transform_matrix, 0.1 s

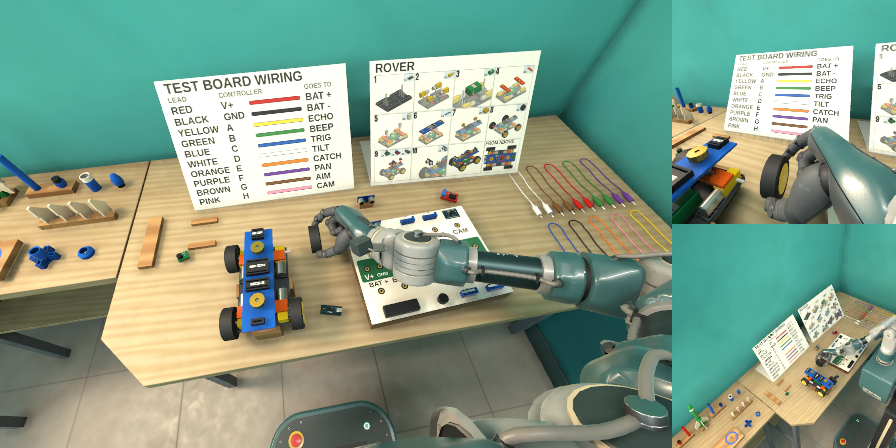R 461 -36 839, 17 68 -71, 97 1 23, 34, tips 16 13 124, 16 79 125, 6 45 63, -10 43 56, -22 42 51. Base. Head -10 54. Camera 124 -16 1359, 57 -9 -81, -17 -99 0
matrix: -0.163 0.972 0.169 0.461 0.733 0.005 0.680 -0.036 0.660 0.235 -0.713 0.839; gripper: 0.034; thumb: 0.016 0.013 0.124; index: 0.016 0.079 0.125; middle: 0.006 0.045 0.063; ring: -0.010 0.043 0.056; little: -0.022 0.042 0.051
base: 0.000 0.000 0.000
head: -0.167 0.950

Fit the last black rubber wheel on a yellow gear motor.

matrix: -0.181 0.968 0.174 0.454 0.697 0.001 0.717 -0.010 0.694 0.251 -0.675 0.821; gripper: 0.018; thumb: 0.018 0.038 0.119; index: 0.018 0.054 0.120; little: -0.021 0.041 0.052
head: -0.169 0.949
